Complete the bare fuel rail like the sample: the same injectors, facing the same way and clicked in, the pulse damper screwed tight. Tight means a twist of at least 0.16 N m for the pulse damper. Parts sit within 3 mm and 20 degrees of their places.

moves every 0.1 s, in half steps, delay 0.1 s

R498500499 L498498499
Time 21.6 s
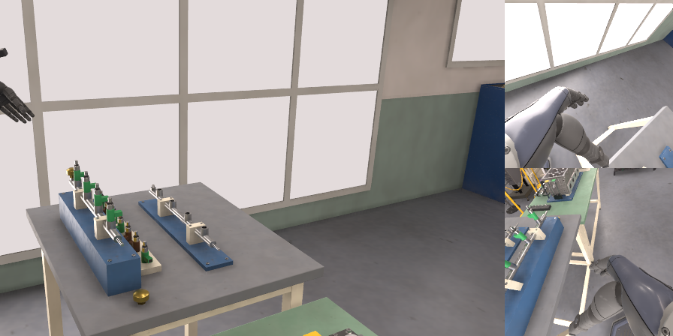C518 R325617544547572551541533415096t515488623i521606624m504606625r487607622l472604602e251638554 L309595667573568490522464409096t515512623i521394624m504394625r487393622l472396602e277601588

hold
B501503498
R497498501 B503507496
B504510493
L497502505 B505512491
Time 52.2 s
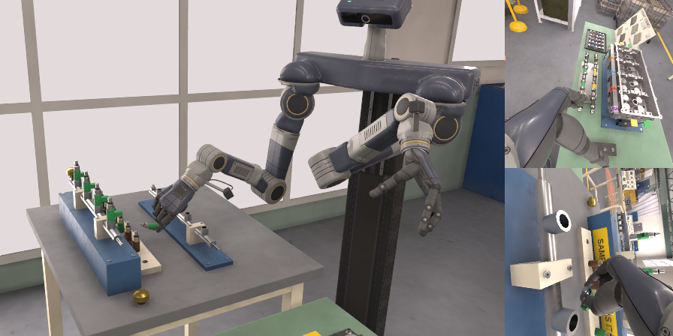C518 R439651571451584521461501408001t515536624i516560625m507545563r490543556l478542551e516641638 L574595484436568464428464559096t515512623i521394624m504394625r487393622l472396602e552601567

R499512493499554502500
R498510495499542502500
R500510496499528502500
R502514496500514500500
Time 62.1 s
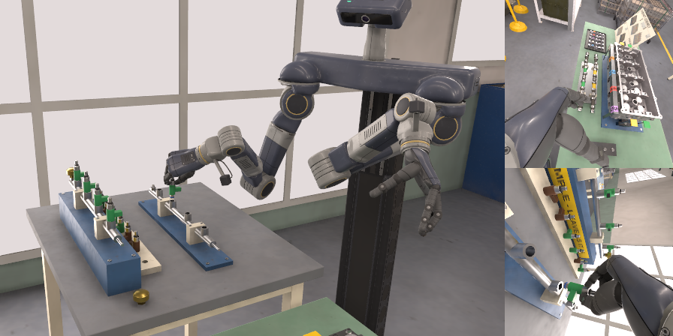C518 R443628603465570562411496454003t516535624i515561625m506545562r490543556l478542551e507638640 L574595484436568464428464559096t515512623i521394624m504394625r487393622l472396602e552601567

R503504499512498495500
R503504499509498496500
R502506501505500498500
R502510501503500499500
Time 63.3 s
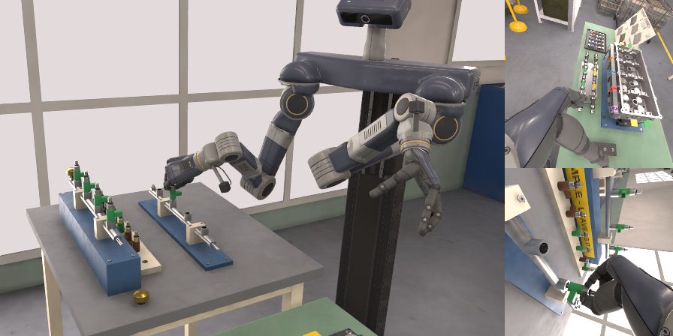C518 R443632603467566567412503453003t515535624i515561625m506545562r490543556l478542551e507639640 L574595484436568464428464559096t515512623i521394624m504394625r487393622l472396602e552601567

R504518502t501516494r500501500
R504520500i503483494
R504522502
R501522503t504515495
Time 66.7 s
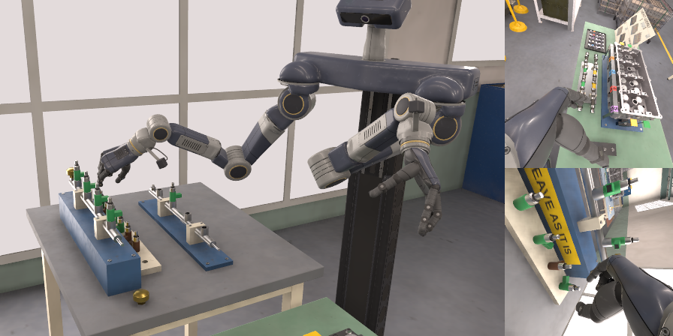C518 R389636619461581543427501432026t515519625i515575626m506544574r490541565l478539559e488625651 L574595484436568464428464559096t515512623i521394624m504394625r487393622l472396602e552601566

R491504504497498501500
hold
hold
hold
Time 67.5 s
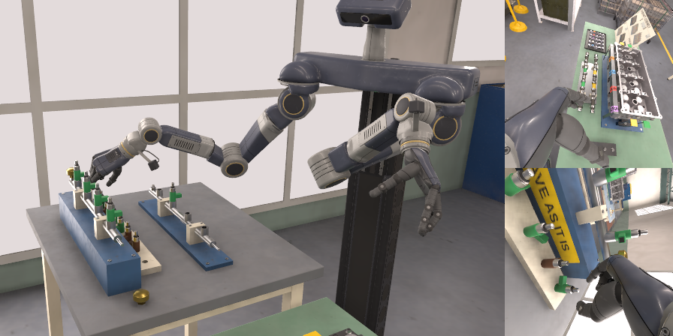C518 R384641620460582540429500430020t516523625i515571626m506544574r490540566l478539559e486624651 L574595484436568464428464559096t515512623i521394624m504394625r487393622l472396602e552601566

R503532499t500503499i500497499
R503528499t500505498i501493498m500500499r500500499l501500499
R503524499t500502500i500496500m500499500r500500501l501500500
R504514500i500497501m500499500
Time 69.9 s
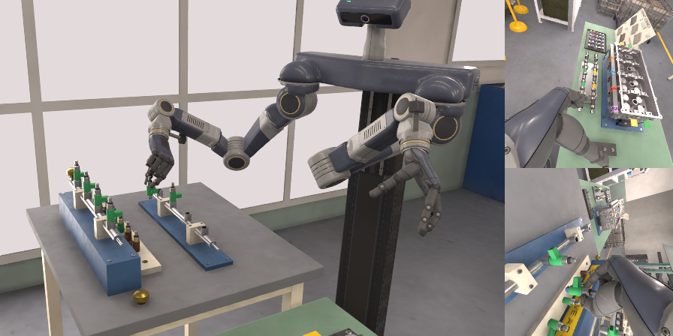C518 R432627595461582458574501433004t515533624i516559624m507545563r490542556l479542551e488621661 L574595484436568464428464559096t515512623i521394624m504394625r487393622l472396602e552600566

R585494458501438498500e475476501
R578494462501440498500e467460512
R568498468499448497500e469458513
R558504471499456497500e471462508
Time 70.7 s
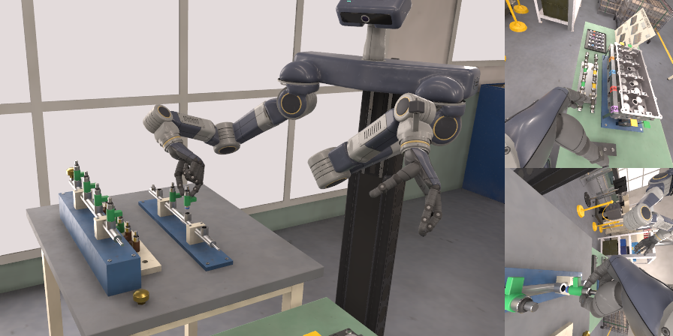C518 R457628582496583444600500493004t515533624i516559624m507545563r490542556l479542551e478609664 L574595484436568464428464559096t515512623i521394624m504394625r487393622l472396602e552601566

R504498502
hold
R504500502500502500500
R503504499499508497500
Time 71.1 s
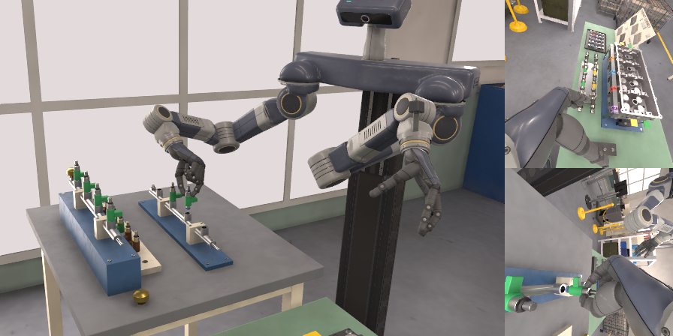C518 R457628582496583444600500493004t515533624i516559624m507545563r490542556l479542551e478608664 L574595484436568464428464559096t515512623i521394624m504394625r487393622l472396602e552601567

R504506497499512497500
R503510499500508500500
R502512501
R504512502
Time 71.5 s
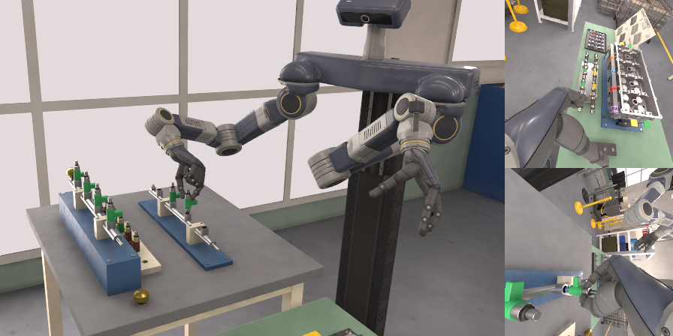C518 R457630582493582444599499487004t515533624i516559624m507545563r490542556l479542551e480610664 L574595484436568464428464559096t515512623i521394624m504394625r487393622l472396602e552601566

R504512500
hold
hold
hold
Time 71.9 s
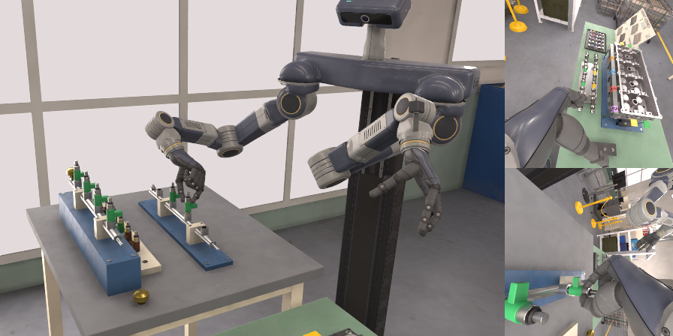C518 R457632582493582444599499487004t515533624i516559624m507545563r490542556l479542551e481611664 L574595484436568464428464559096t515512623i521394624m504394625r487393622l472396602e552601566

R502506501t501511497i501490497r500501500
R502514501t502515496i502487496
R504518502t502515495
R504520502i502486495
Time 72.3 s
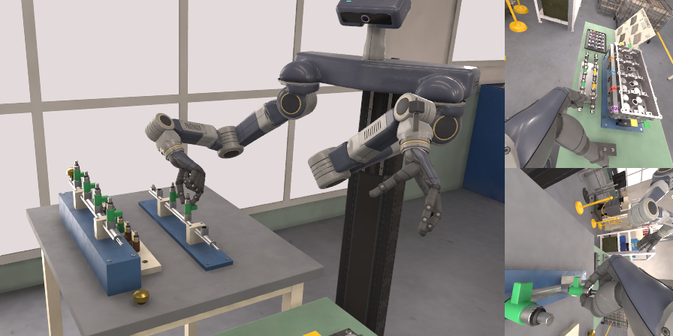C518 R457634582493582443599499487003t514534624i516559625m507545563r490543556l479542551e481612664 L574595484436568464428464559096t515512623i521394624m504394625r487393622l472396602e552601566

R503522499
R501524498t503514496i502485495
hold
hold
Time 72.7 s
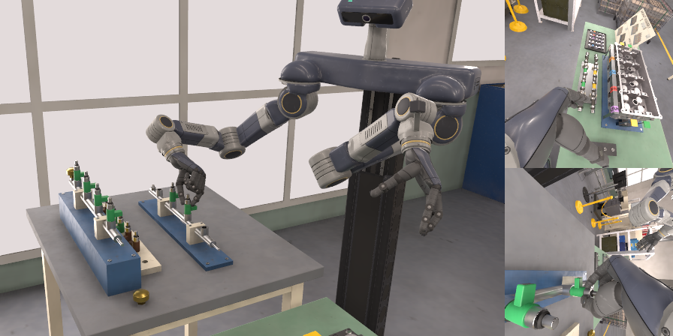C518 R457635582493582443599499487004t512533623i516558624m507545563r490543556l479542551e482613664 L575595484436568464428464559096t515512623i521394624m504394625r487393622l472396602e552601567

R502510496e497496501
R503496495503500499500e493492501
R503488495e493492501
R504482497
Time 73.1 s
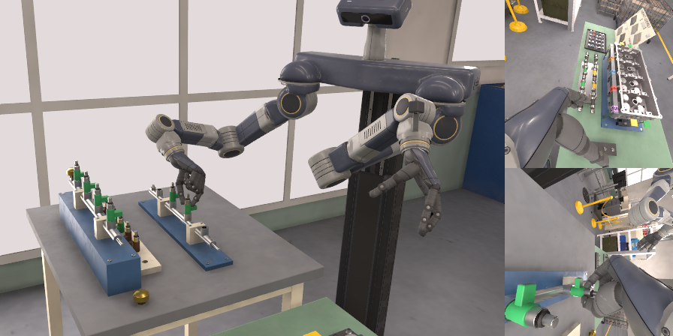C518 R457635582493582444599499487004t512533624i516559625m507545563r490543556l479542551e481612665 L574595484436568464428464559096t515512623i521394624m504394625r487393622l472396602e552601567

Rt502515495
R503488499
Rt499515495
hold
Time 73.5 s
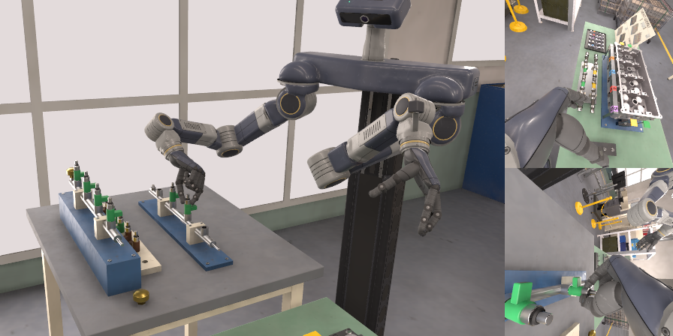C518 R457634582494583444599499487003t515533624i516558625m507545563r490543556l479542551e481611665 L574595484437568464428464559096t515512623i521394624m504394625r487393622l472396602e552601566

Rt498512496i502489496
R504492500t500504499i501496499
R504494500t500499500i500501500
R504496502t500498500i500502500
R504496502500502500500t499497500i499503500
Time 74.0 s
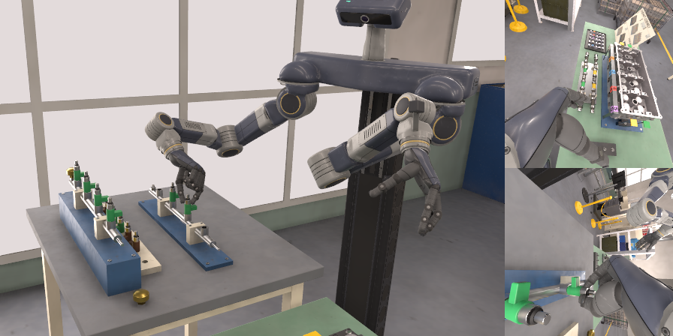C518 R457633582493582444599499487006t516531624i516560625m507545563r490543556l479542551e481611665 L574595484436568464428464559096t515512623i521394624m504394625r487393622l472396602e552600566

R504478502500510500500t499496500i499504500
R499458502502520501500t499489500i499513500m500499505r500499502l500500503
R478456507502530501500i500513500m500499504r500498506l500499503
R453468512500536500500t500492500i500510500m500499508r500499505l501498506
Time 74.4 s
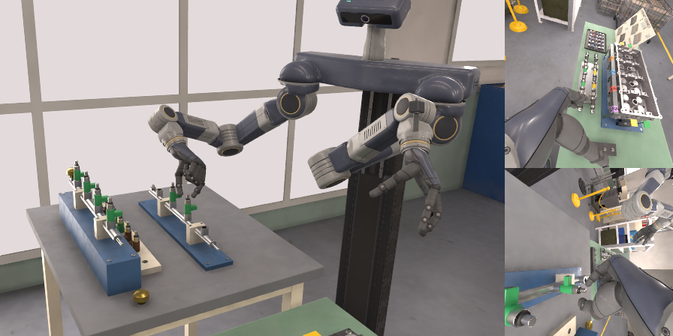C518 R456627582487583445597499476017t515524624i515568625m507544565r490542558l478541552e481611666 L574595484436568464428464559096t515512623i521394624m504394625r487393622l472396602e552601566

R432494514500536500500m500500506r500499503l500498505e499490511
R417516516500536500500m500500506r500500502l500500503e497492505
R412524517500534500500r500500502l500500502e496496498
R415526517499532502500r500500502e494496495
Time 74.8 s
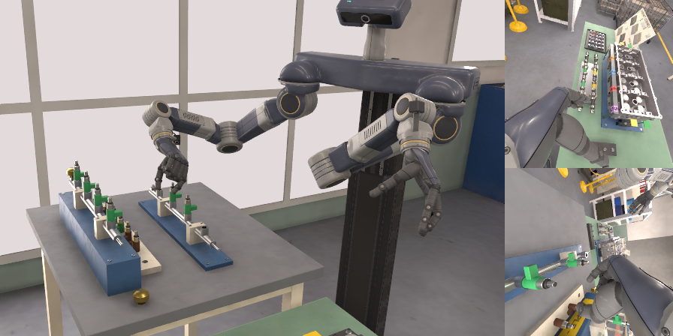C518 R438627586473583451587499450025t515519624i515575625m507543573r490541562l478540558e481609668 L574595484436568464428464559096t515512623i521394624m504394625r487393622l472396602e552601566

R415526517501532503500r500500502e490494493
R415524517501532503500m500500501r500500502l500500501e488492489
R415524517501532503500e485490485
R415526517499532502500r500499501e484490483
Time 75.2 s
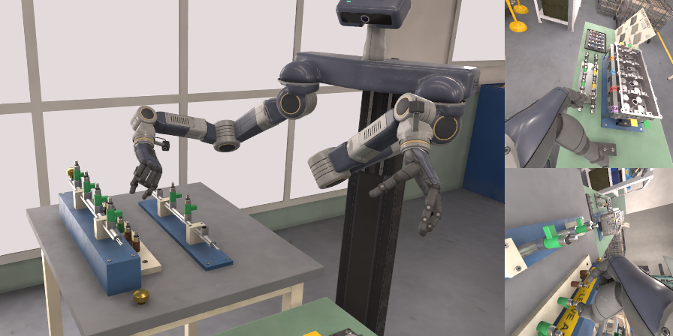C518 R418633590462583459572499430026t515518624i515575625m507543574r490541565l478540559e479607666 L574595484436568464428464559096t515512623i521394624m504394625r487393622l472396602e552601566

R425524515500528500500r500499501
R438518511502524501500
R466508505501514503500
hold
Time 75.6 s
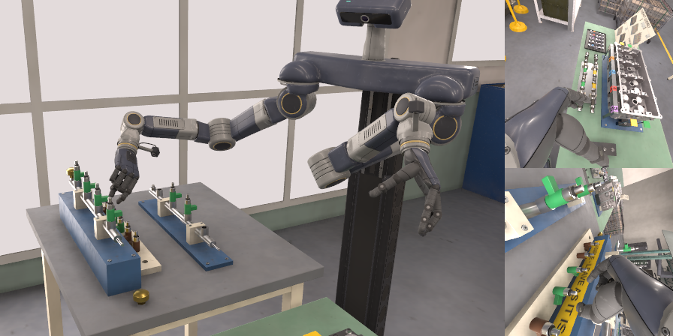C518 R402638593455583468557499418026t515518624i515575625m507543574r490540566l478540559e475605662 L574595484436568464428464559096t515512623i521394624m504394625r487393622l472396602e552600566

R504498502
hold
R504500502t500504500i500497500
R503514499t500512500i500489500
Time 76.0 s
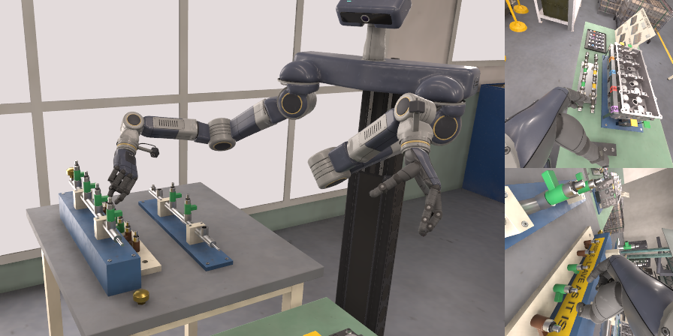C518 R401638593454583468556500417026t515518624i515575625m507543574r490540566l478540559e475605662 L574595484436568464428464559096t515512623i521394624m504394625r487393622l472396602e552600566

R503530499t500512500i500489500
R504534500t500511500i500488500
R504530502t500501500i500498500
R503526499t501505498i501494498m500500498r500500498l501500499
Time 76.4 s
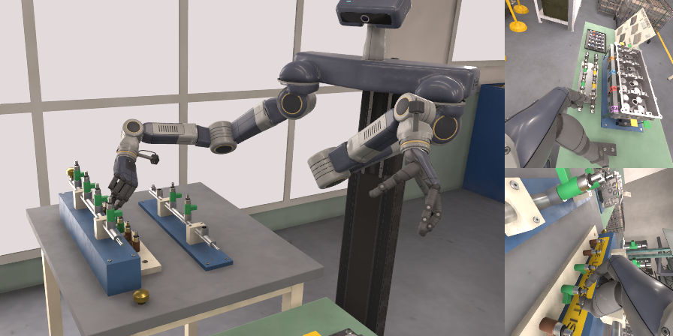C518 R401645593454583468556500417007t515531624i515562625m507543574r490540566l478540559e476607661 L574595484436568464428464559096t515512623i521394624m504394625r487393622l472396602e552600566

R503524499t500504500i500497500m499500500r499500500l501499500
Rt500503500
R504504502t500499500i500501500m500500501r500500501
Rt501503498i501496498m500500498r500501499l500500499
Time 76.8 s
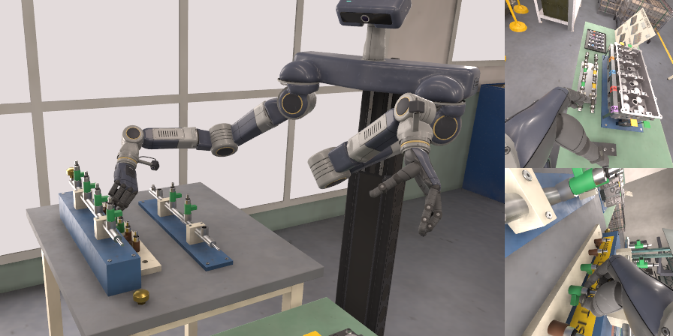C518 R401649593454583468556500417004t515532624i515561626m506543574r490540566l479539559e477609660 L574595484436568464428464559096t515512623i521394624m504394625r487393622l472396602e552600566

Rt501506498i501494497m500500497r500500497l501500497
R503496499500502500500
R503484499502514501500t501507499i501494499m500500497r500500497l501500497
R505470498501530503500m500500497r500500497l501500497e517508527
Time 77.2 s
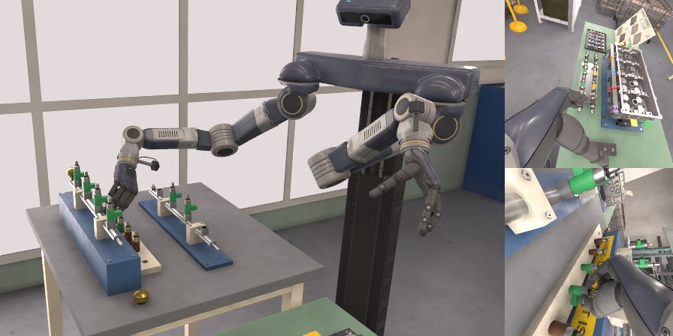C518 R401649593453583470555500416004t515533624i516559624m506544572r490540563l479539557e477609660 L574595484436568464428464559096t515512623i521394624m504394625r487393622l472396602e552601566

R506454497499544502500m500500497
R506444497500556500500t501507498i501493498m500500497r500500497l500500498
R509444500500560500500
R513450505498562499500t501508498i501492498m500500497r500501497l500501498
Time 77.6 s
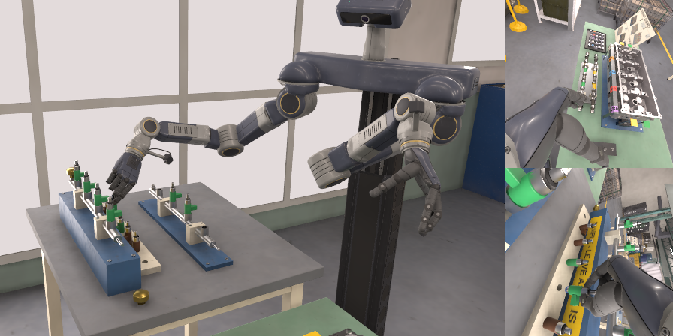C518 R401639593445583489521501402003t515533624i516560625m506544568r490540560l479539554e482611666 L574595484436568464428464559096t515512623i521394624m504394625r487393622l472396602e552601566

R519458515497562501500
R525466522499562502500m500500497r500501498
R531474532500562500500m500500497l500501499
R535480541500562500500e514516498
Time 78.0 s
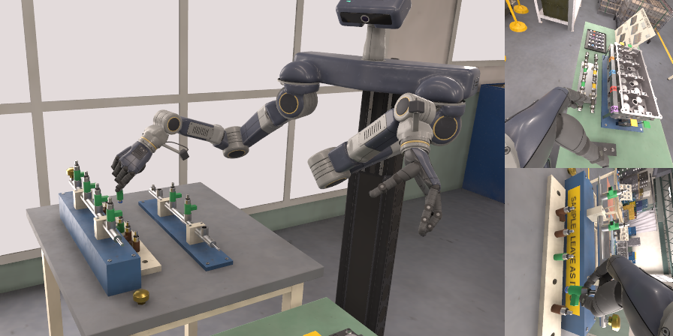C518 R406631598445582515474500403003t515533624i516559625m506544565r490541558l479540552e486613670 L574595484436568464428464559096t515512623i521394624m504394625r487393622l472396602e552601566

R540484545500562500500i501492497m500501498r500501499e513518496
R542488549500562500500e511518488
R541490551501564498500r499501499l500501499
R540492550501564498500
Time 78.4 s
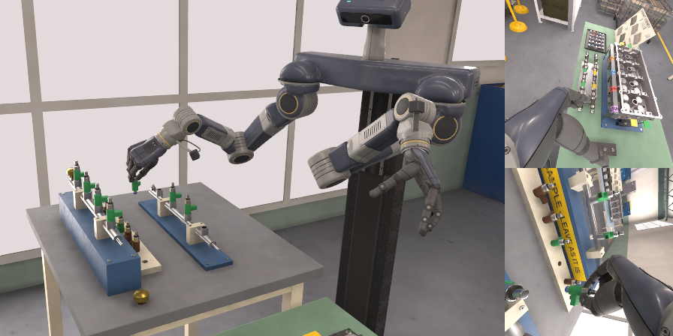C518 R415628609458583537433499426004t515533624i516559625m506545562r490541557l479541551e490618669 L574595484436568464428464559096t515512623i521394624m504394625r487393622l472396602e552601566

R536494543503562499500
R533496540503560499500r500502499
R532498542501556498500e484498478
R532502542501550498500e489498486
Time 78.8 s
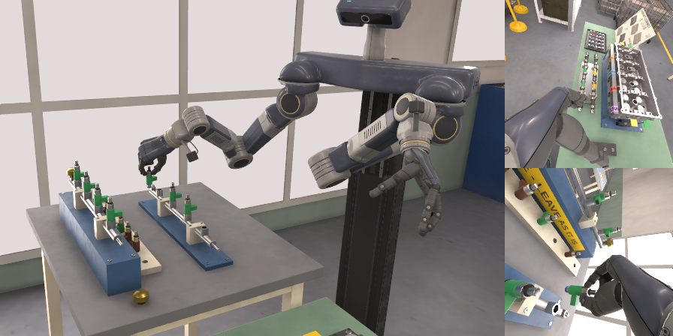C518 R424626620482583553405499469004t515533624i516559625m506545562r490543556l478542551e488620663 L574595484436568464428464559096t515512623i521394624m504394625r487393622l472396602e552601566

R525506533503542499500
R518508523503532499500
R511504510501518498500
hold
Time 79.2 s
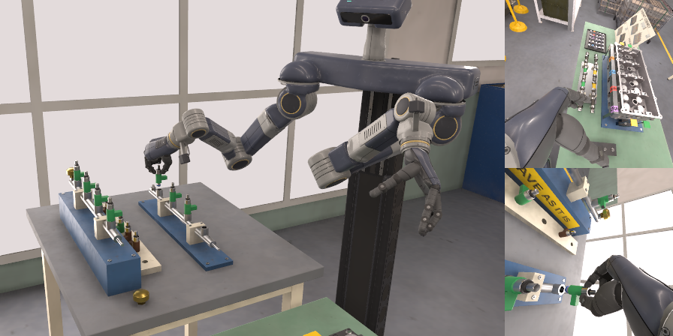C518 R428628626495583556400499492004t515533624i516559625m506545562r490543555l478542551e488621661 L574595484436568464428464559096t515512623i521394624m504394625r487393622l472396602e552601567

hold
R502498501501500498500
hold
hold
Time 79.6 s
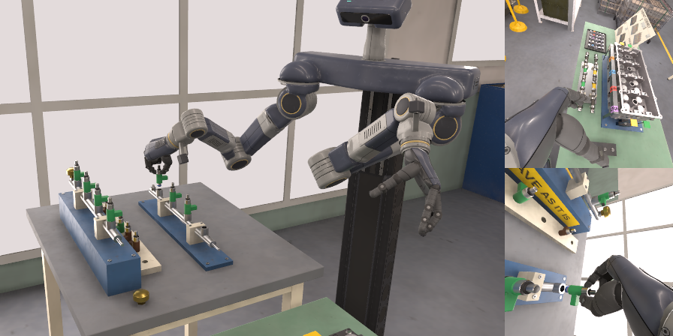C518 R428628626496583556400500493004t515533624i516559625m506545562r490543555l478542551e487621660 L574595484436568464428464559096t515512623i521394624m504394625r487393622l472396602e552601567

R504504500500498500500
R504508502500494500500
R504510502
R504512502
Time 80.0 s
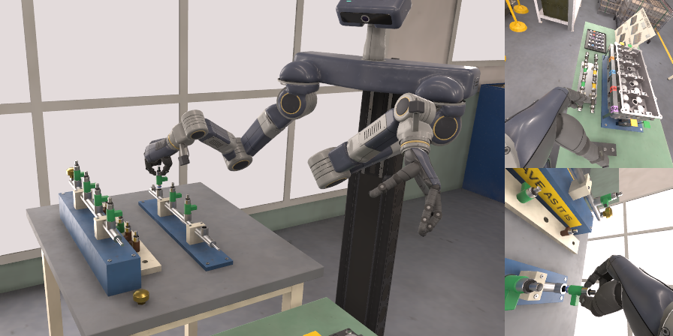C518 R428629626495583556400500490004t515533624i516559625m506545562r490543555l478542551e488621661 L574595484436568464428464559096t515512623i521394624m504394625r487393622l472396602e552601567

R502512501
R503510499
R503506499
hold
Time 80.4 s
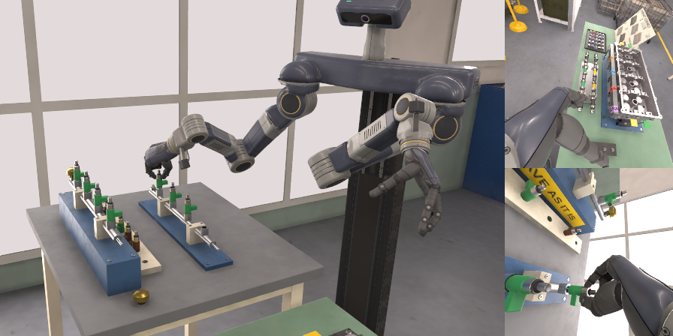C518 R428632626495583556400500490004t515533624i516559625m506545562r490543555l478542551e490623661 L574595484436568464428464559096t515512623i521394624m504394625r487393622l472396602e552601567

R504498502
hold
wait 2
R503506499t502512496i502488496m500500501r500500501l500500501
R502514501t502516495i502485495
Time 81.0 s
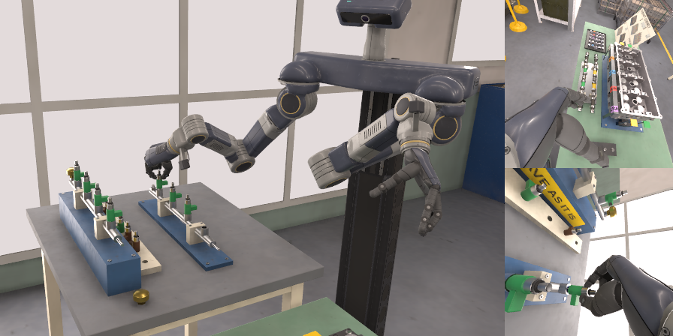C518 R428632626495583556400500490004t515533624i516559625m506545562r490543555l478542551e491623661 L574595484436568464428464559096t515512623i521394624m504394625r487393622l472396602e552601567

R504518502i502484494
R504520500t503516495
R504522502r500500499
R502524501
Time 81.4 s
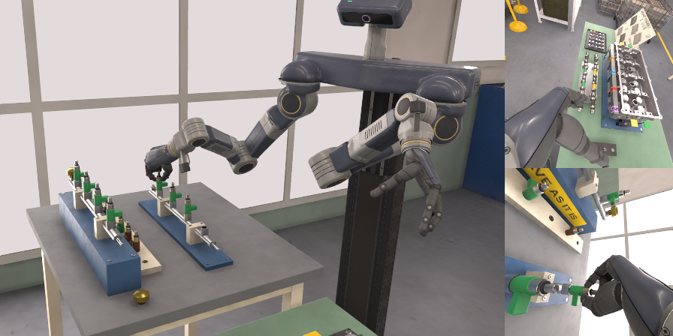C518 R428634626494582556400499490003t514534624i516559625m506545563r490543557l478542551e492624661 L575595484436568464428464559096t515512623i521394624m504394625r487393622l472396602e552601567

R501524503t503516495l501500499
hold
R501512503
R501502503e493494505
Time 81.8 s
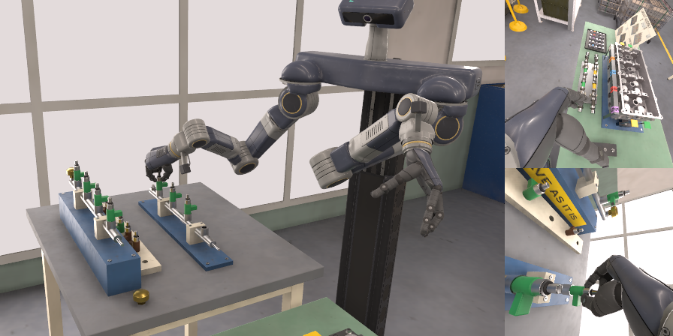C518 R428634625493582556400498491003t513534624i516559625m506545563r490543556l478542551e492625661 L575595484436568464428464559096t515512623i521394624m504394625r487393622l472396602e552601567

R501492503
R503486504
R504486502
R504488502
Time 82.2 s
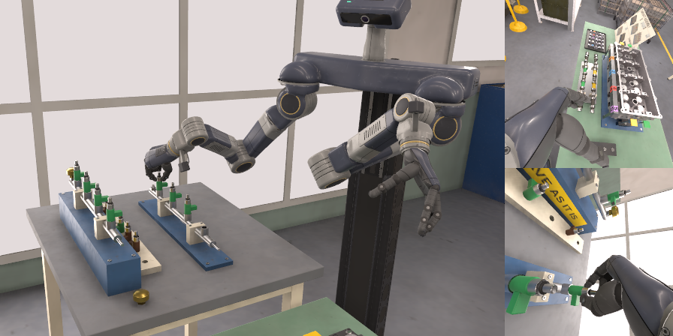C518 R428634626495583556400501490003t515534624i516559625m506545563r490543556l478542551e491623661 L574595484437568464428464559096t515512623i521394624m504394625r487393622l472396602e552601566

hold
Rt500517494m500500499
Rt499513496i502489496
R503494499t500504499i501496499m500501500
Rt500499500i500501500m500500501
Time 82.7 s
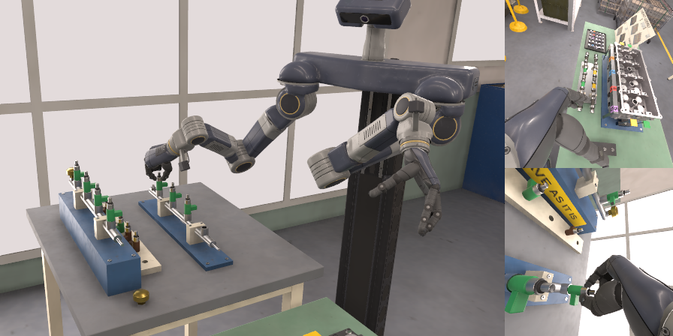C518 R428633626495583556400500490004t516533624i516559625m506545562r490543556l478542551e491623661 L574595484436568464428464559096t515512623i521394624m504394625r487393622l472396602e552600566

R504496500t500498500i500502500
R504496500500498500500t499497500i499503500
R503476499500490500500t499496500i499504500
R501454494500480500500t499489500i499512500m500501503r500498504l500498503
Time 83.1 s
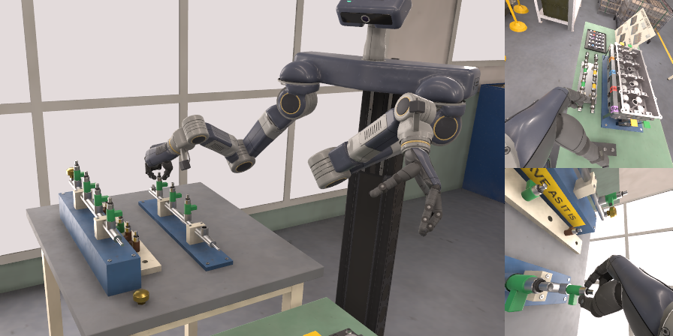C518 R428632626493583556401500489008t516530625i516562625m506545563r490543556l478542551e491623661 L574595484436568464428464559096t515512623i521394624m504394625r487393622l472396602e552600566

R494458468500472500500t500489500i500513500m500498507r500499504l500499503
R483476437501464498500t500491500i500510500m500499504r500498507l501498506
R474502419501464498500m500499507r500500504l500499503e471482478
R470524410498468499500m500500505e475488474
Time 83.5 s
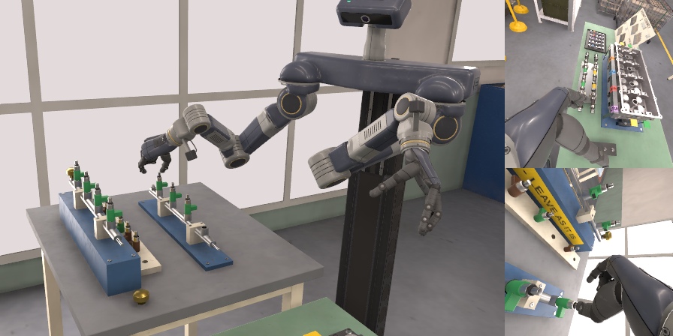C518 R424625616481582553406501466025t515519625i515575625m506544569r490541561l479540555e486619661 L574595484436568464428464559096t515512623i521394624m504394625r487393622l472396602e552601566

R469532407497470501500r500500502l500500502e480494469
R470534410499470502500m500500502e482494466
R470534410500470500500r500500502e480492465
R470532410499470502500r500500502l500500502e479490462
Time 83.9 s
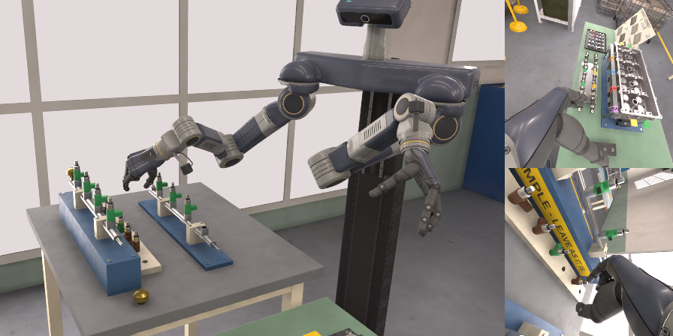C518 R416632595470582548416501445026t515518625i515575625m506543574r490541564l478539558e480617654 L574595484436568464428464559096t515512623i521394624m504394625r487393622l472396602e552600567

R474528419497472501500
R479524433497476501500r500499501
R488512462r500499501l501500501
R498502490499496502500
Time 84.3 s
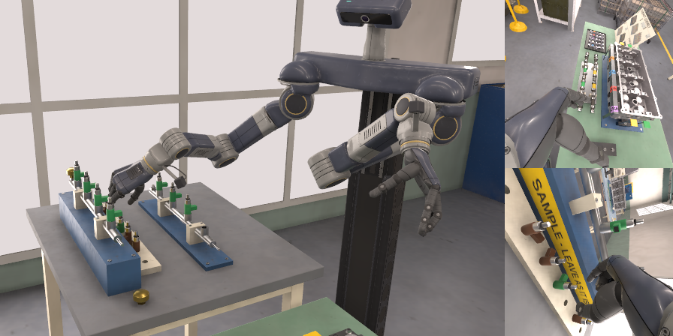C518 R409638578461583541428501430026t515518625i515575625m506543574r490541566l478539559e476615646 L574595484436568464428464559096t515512623i521394624m504394625r487393622l472396602e552601567

hold
hold
R504516502t500505500i500496500
R504532500t500513500i500489500
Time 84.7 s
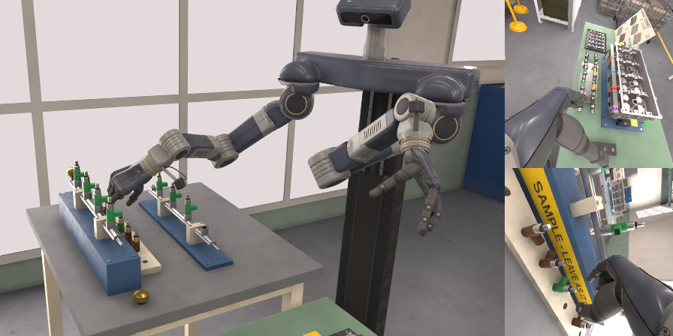C518 R409638578461583540429500430026t515518625i515575625m506543574r490540566l479539560e476615646 L574595484436568464428464559096t515512623i521394624m504394625r487393622l472396602e552601567

R504536500498500499500i500489500
R504532502t499512500i500488500
R504528502t500503499i500497499
R504526500t500507498i501493498m500500498r500500498l500500498
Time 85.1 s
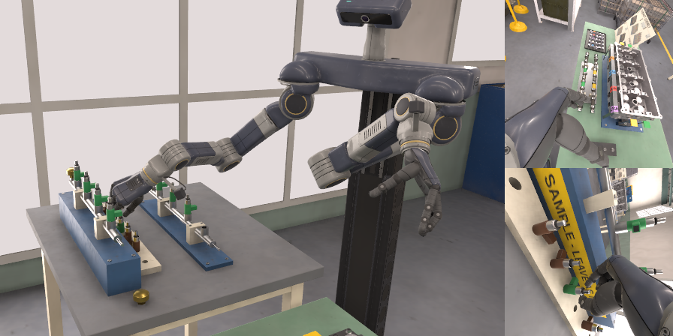C518 R409646578461583540429500430006t515532625i515562625m507543574r490540566l479539560e479618646 L574595484436568464428464559096t515512623i521394624m504394625r487393622l472396602e552601567

R504514502t500500499i500499500m499500500r499500500l500500499e499500502
Rt500505499i500496500m500500499r500500499
Rt501507498i501492498m500500497r500500497l500500498
hold
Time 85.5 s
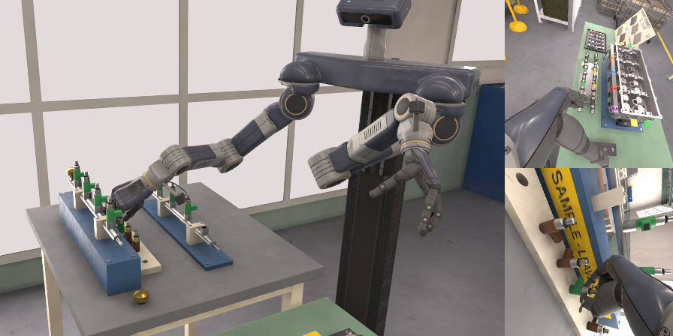C518 R410649578461583540429500430004t515533624i515561625m506544573r490540565l479539559e480619647 L574595484436568464428464559096t515512623i521394624m504394625r487393622l472396602e552601567

R502496501500498500500m500500497r500500497l501500497
R504484502499484502500m500500497r500500497l501501498
R505470503499468502500m500500497l501501498
R504456505500454500500m500500497r500500497l500500498
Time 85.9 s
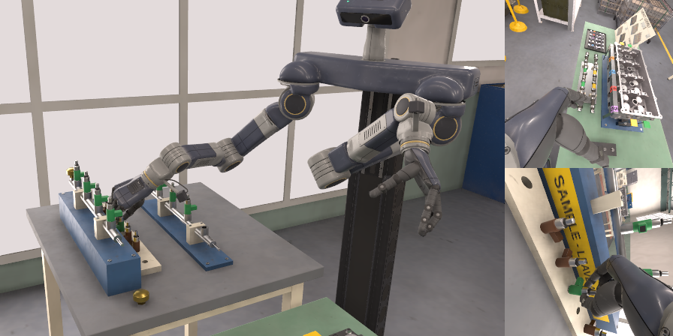C518 R410647578457583536435500424003t515534624i516560625m506544569r490540561l479540555e480619649 L574595484436568464428464559096t515512623i521394624m504394625r487393622l472396602e552601567

R506446505500444500500m500500497l500500498
R512446504500438500500m500500497r500501497l500500498
R517450502500436500500e490456554
R525458499498436499500m500500497l500501498
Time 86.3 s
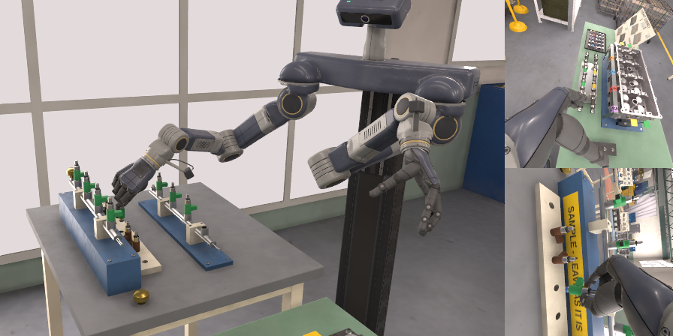C518 R411637578446583515473500404003t515534624i516560625m507544565r490540558l479540553e480614660 L574595484436568464428464559096t515512623i521394624m504394625r487393622l472396602e552601566

R534466495498436499500
R544474493498438499500m500501498r499501499
R552482491500438500500
R558488487500436500500
